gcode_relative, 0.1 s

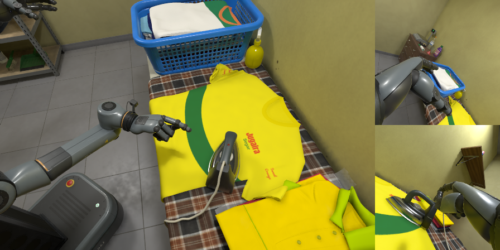R 451 -503 140, 16 -70 -70, 18 -68 71, 0, tips 35 77 95, 29 110 121, 6 40 65, -13 37 59. L 511 32 414, 50 -83 -27, -86 -51 -1, 96, tips 17 13 122, 29 -106 124, 6 -107 125, -18 -107 121. Camera 181 -771 711, 47 37 -80, 55 -83 -6

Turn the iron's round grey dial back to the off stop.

T1 G91 G1 X-0.6 Y0.3 Z0.8
